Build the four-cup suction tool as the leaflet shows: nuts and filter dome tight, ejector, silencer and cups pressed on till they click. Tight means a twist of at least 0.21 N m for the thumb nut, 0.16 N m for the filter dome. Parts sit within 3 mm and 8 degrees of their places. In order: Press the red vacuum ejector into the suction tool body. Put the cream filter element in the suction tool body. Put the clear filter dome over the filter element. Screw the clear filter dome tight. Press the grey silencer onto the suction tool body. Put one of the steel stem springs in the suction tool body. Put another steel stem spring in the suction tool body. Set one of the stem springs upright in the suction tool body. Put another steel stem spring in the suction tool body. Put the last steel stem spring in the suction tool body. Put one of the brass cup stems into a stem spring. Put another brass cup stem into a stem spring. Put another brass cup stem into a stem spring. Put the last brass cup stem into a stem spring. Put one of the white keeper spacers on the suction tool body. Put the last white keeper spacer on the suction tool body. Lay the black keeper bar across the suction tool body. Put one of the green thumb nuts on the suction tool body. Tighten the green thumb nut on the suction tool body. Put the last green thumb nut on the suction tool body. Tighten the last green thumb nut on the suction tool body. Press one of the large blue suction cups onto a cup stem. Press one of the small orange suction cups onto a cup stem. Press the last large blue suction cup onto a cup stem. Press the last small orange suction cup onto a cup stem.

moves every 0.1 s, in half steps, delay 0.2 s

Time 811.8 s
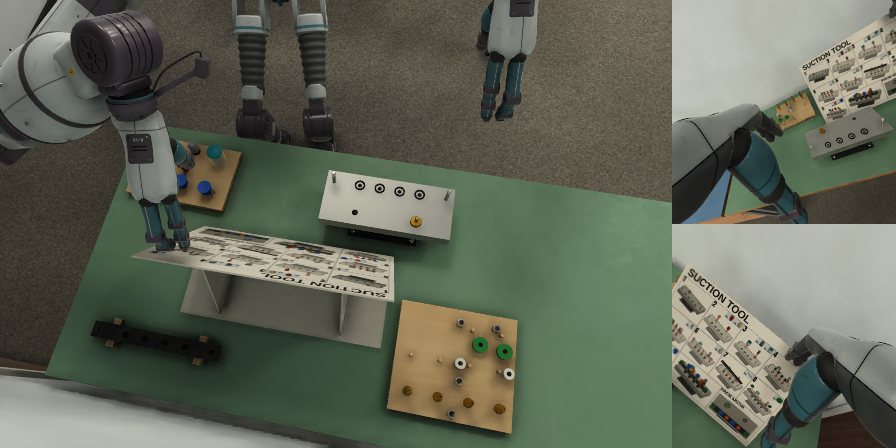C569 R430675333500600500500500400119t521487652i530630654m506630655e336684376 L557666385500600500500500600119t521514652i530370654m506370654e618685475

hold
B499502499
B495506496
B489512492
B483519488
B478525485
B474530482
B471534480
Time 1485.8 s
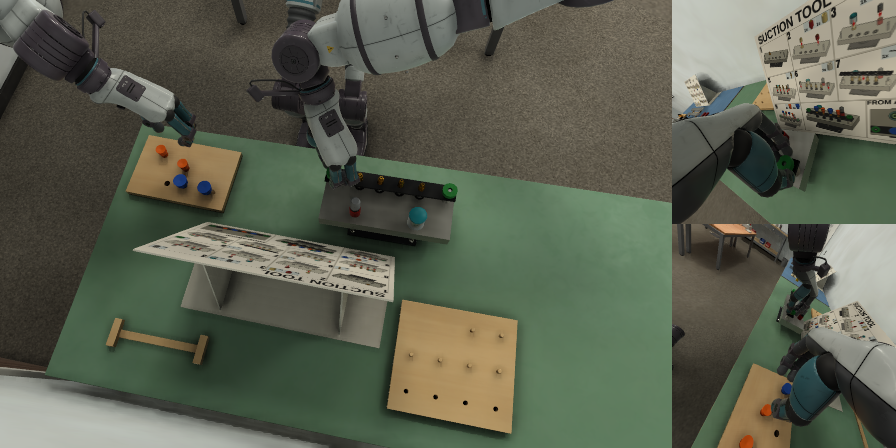C569 R407705385500600500594500465040t522528653i534589654m509588655e310660477 L490713366501600500449500586020t521463653i534423655m509424654e583620400

L500500502500548502500t502482495i498511497m499508497e556520526
L500500502500552500500t501488497i499508498m500505498e560524529
L500500500500552500500t501486496i498509497m500505498e561528531
L500500500500552502500t501485496i498510497m500506498
L500500500500552502500t500486496i498509497
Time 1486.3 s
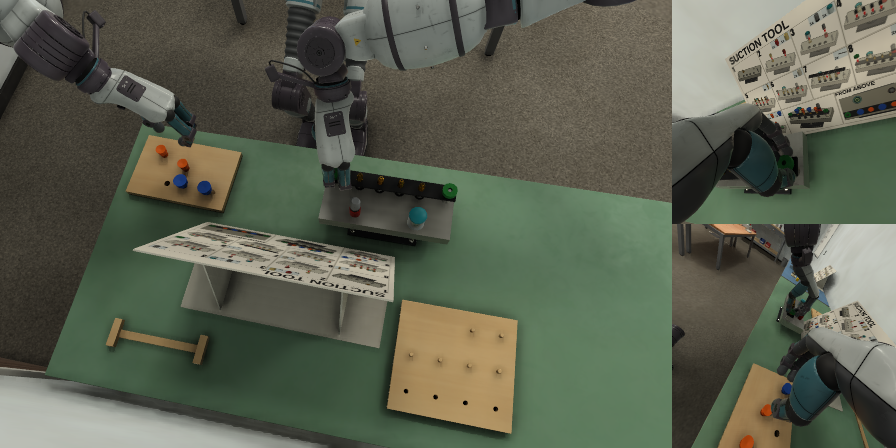C569 R407705385500600500594500465040t522528653i534589654m509588655e310660477 L490713366501600500487500599019t522463653i534423655m509424654e596625406

L500500500500552502500t501485496i498509497m500507497
L500500500500552502500t501483495i498511497
L500500500500552502500
L500500500500552502500
L500500500500552502500t500483495e540532527
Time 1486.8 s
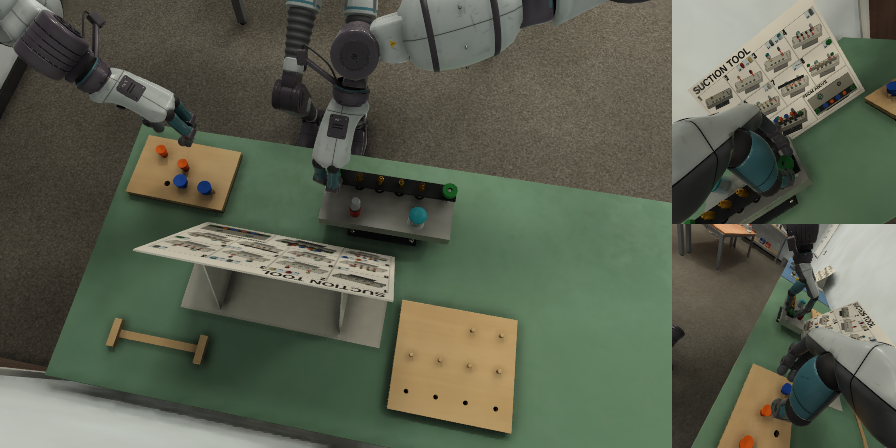C569 R407705385500600500594500465040t522528653i534589654m509588655e310660477 L490713366501600500532500595018t522463653i534424655m508424654e609631414

L500500500500552502500t500485496i499509497m500506498e535532524
L500500500500552502500t500487496i499508497m500505498e528526519
L500500500500552502500t500485496i498509497m500506498e521520514
L500500500502552502500t501483495i498509497m500507497e516518509
L500500500502552502500t501482495i498510497
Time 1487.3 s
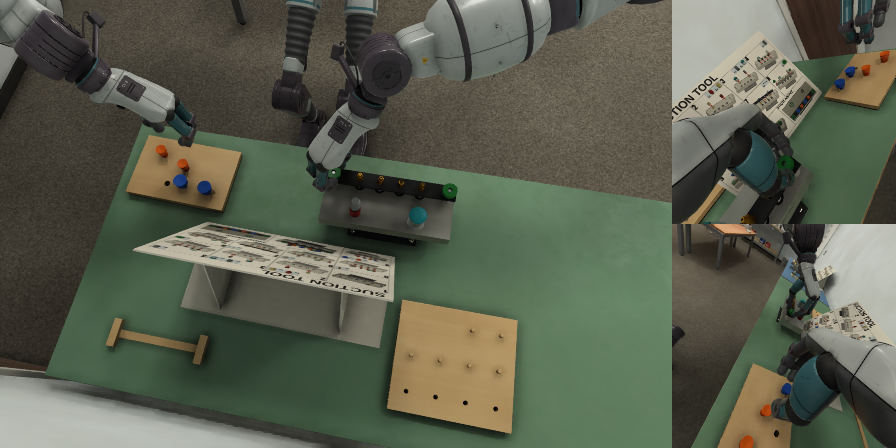C569 R407705385500600500594500465040t522528653i534589654m509588655e310659477 L490713366500600499571500571019t521463653i534424655m508424654e616637419

L500500500500552500500
L500500500500552500500
L498500500500552500500
L498500500502552500500
L500500500502554500500e492528477
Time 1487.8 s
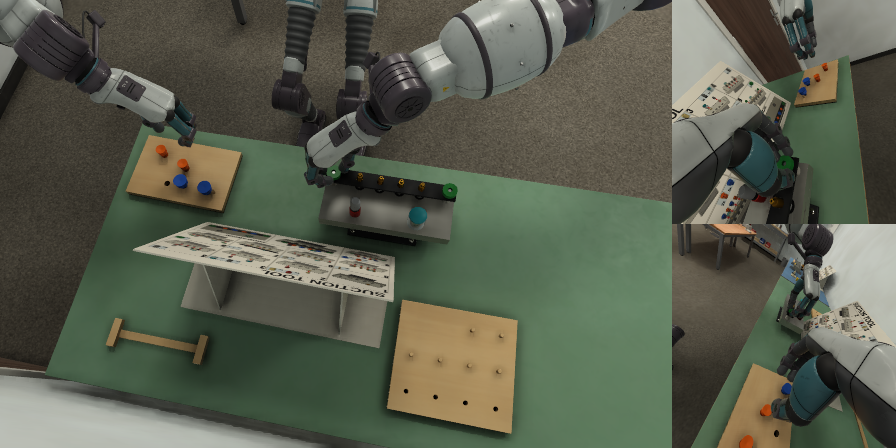C569 R407705385500600500594500465040t522528653i534589654m509588655e310660477 L490713366500600499594500533018t521463653i534424655m508424654e617641418

L500500500502554500500e487530474
L500500500500552500500
L498500500500552500500
L498500500500552500500
L498500500502552500500
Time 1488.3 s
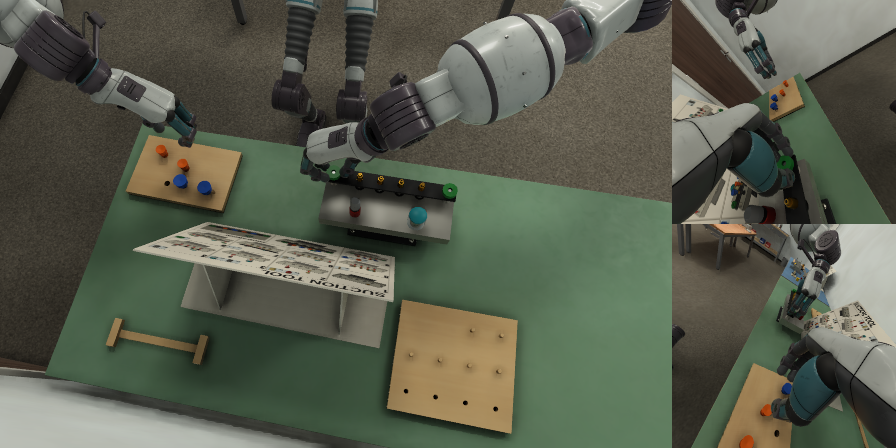C569 R407705385500600500594500465040t522528653i534589654m509588655e310660477 L490713366500600499599500488018t521463653i534424655m508425654e614647412

L498500500502552498500
L498500500502554498500
L498500500500554498500
L498500500500552498500
L498500500500552498500
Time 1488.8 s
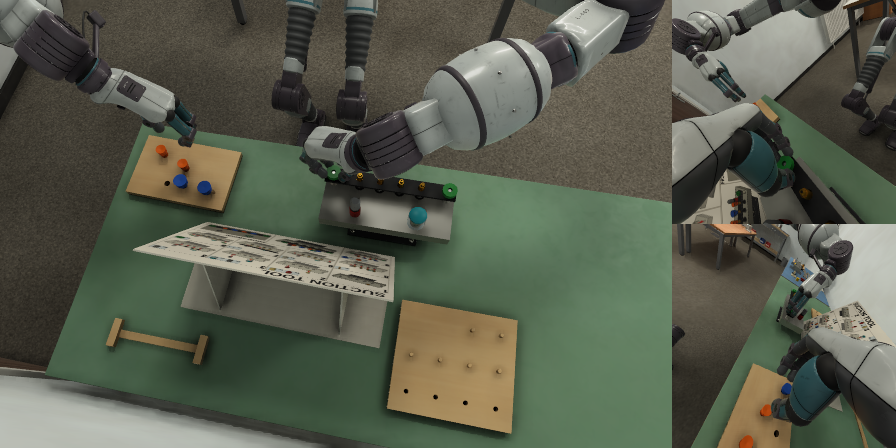C569 R407705385500600500594500465040t522528653i534589654m509588655e310660477 L490713366499600500584501445018t521463653i534425655m509425654e605650404

L498500500500552498500
L498500500500552498500e455508464
L500500500500552498500
L500500500500552498500
L498500502499554496500
